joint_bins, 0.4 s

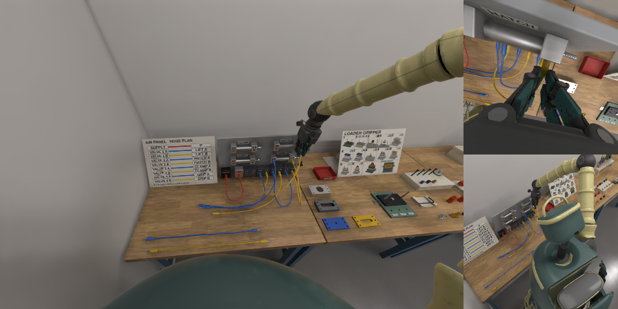R joints 138 25 15 104 -45 -40 20, 756 -285 283, 9 2 -100, 18 -98 0, 12. Torso joints 757. Head 6 43. Camera 130 7 811, 73 7 -68, 10 -100 0

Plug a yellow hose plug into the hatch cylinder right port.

130 128 126 131 127 130 129 0 128 128 128
